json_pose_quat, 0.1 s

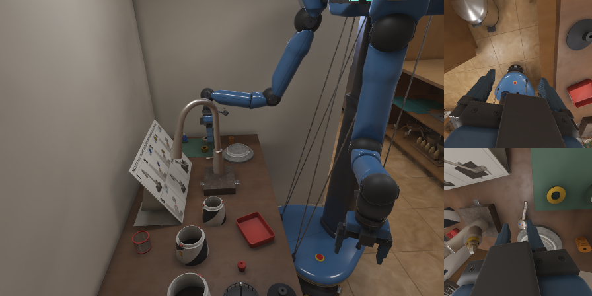R 528 -301 118, 10 33 -94, -26 -90 -35, 36. L 331 520 146, 0 0 -100, 78 -62 0, 94. Base. Camera 803 867 780, -24 -82 -51, -95 30 -4
{"right": {"position": [0.528, -0.301, 0.118], "rotation": [0.174, -0.975, 0.139, -0.028], "gripper": 0.036}, "left": {"position": [0.331, 0.520, 0.146], "rotation": [0.000, -0.901, -0.435, 0.002], "gripper": 0.094}, "base": [0.000, 0.000, 0.000]}

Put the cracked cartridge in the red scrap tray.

{"right": {"position": [0.522, -0.272, 0.141], "rotation": [0.245, -0.959, 0.137, -0.036]}}
